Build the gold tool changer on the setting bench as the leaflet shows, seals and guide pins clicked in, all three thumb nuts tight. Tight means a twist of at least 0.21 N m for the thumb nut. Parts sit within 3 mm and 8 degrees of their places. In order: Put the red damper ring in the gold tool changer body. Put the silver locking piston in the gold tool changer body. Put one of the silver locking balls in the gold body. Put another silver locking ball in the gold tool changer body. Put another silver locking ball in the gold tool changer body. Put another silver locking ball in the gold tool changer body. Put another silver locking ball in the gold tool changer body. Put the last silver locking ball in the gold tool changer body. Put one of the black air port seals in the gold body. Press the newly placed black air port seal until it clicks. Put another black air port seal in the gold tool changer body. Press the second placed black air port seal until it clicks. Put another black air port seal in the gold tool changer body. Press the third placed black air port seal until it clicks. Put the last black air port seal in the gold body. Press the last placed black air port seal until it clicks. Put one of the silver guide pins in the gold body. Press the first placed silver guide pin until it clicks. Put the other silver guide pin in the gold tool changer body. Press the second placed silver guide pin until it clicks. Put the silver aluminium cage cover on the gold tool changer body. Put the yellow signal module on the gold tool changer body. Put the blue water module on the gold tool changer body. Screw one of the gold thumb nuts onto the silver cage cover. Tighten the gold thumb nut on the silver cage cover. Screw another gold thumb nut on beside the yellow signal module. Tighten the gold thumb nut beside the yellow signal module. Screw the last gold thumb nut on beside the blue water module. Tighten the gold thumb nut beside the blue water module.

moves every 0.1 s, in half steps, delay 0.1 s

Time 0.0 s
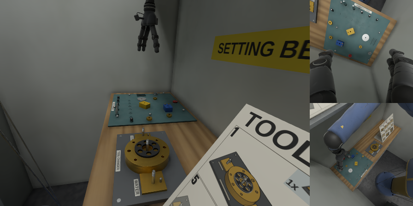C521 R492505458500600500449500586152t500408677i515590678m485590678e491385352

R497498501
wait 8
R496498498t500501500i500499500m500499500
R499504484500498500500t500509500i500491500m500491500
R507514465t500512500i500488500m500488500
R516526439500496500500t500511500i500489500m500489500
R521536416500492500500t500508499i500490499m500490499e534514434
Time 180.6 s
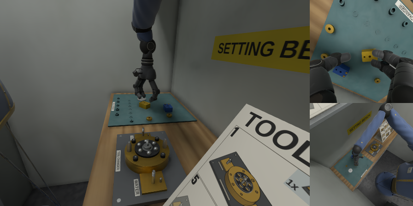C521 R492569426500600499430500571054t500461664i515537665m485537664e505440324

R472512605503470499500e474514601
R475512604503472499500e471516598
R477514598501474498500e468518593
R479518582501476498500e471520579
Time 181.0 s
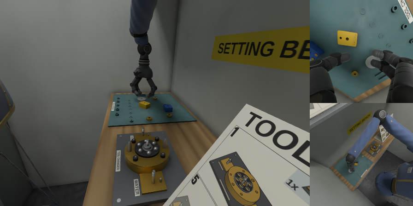C521 R487572449500600499416500554054t500461664i515537665m485537664e498442347

R483520564503480499500e477520562
R489522543503488499500
R493520525503494499500
R496514511
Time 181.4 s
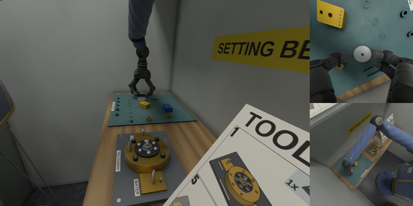C521 R484577462500600499409500542054t500461664i515537665m485537664e492445361

R497508503
hold
R498500499500500500500
hold
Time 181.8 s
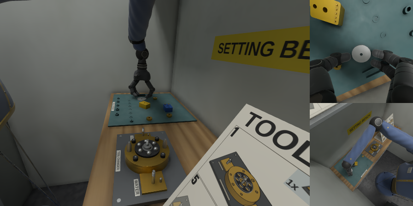C521 R483579463500600500409500542054t500461664i515537665m485537664e492447362

hold
hold
R498508499
R498518499
R500520500
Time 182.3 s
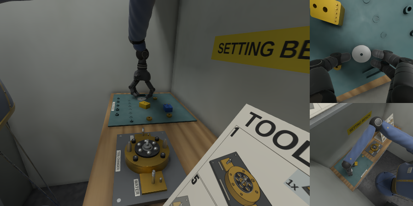C521 R484580462500600500409500542054t500461664i515537665m485537664e492448362

R499514502
R497506501
Rt500502498i500496496m500496496
Rt500505496
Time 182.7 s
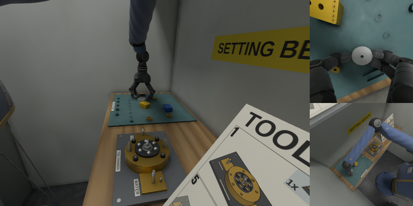C521 R484582462500600500409500542053t500461663i515537664m485537664e493450363

Ri500496496m500496496
Ri500501500m500497499
Rt500499503i500501501m500501501
Rt500501503i500499500m500499500
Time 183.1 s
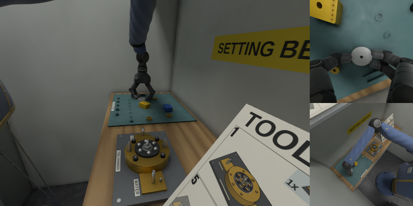C521 R484583462500600500409500542047t500464659i515534661m485533661e493450363

hold
Rt500503499i500497498m500498498
hold
hold
R496490499i500498499
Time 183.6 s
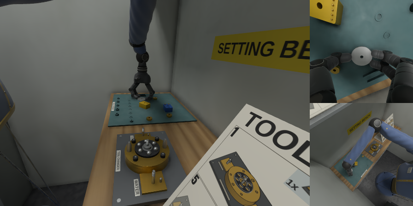C521 R484583462500600500409500542048t500464661i515534660m485534660e493450363

R498476493
R500462470500504500500t500503498i500497500m500497500
R504456444500510500500t500504497i500497499e517472447
R506460419500514500500e526472424
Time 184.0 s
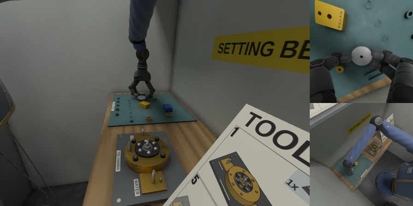C521 R484578458501600500410501544047t500464661i515534660m485533660e494447359

R507470405500516500500e532480414
R508478396499518502500m500496499e532486405
R508482396499518502500e531492405
R510484397497516501500e526492405
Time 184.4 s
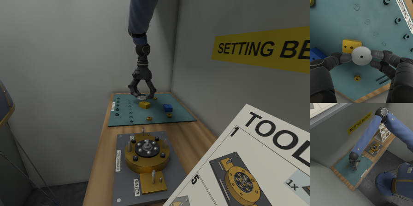C521 R487572437500600501416500555047t500464660i515534660m485534661e500441340

R509482395497516501500e522492404
R508484396497518501500e519494402
R508484396498518499500e515498401
R509484395498518499500e510496397
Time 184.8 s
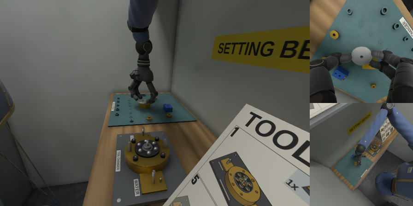C521 R489569414501600501424500565047t500464660i515534660m485533661e505439317

R508484396497516501500e508500396
R510482397497516501500e502498394
R511484395497518501500e498500395
R509484395497518501500e494500389
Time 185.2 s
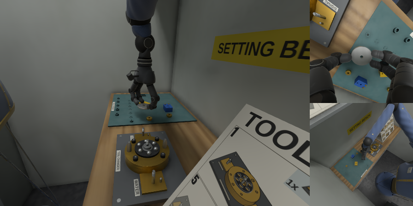C521 R492566390501600501433500575047t500464660i515534660m485533661e507438294

R508482396498518499500
R509482395498518499500
R510484397497516501500e481512389
R511484395497516501500e475512387
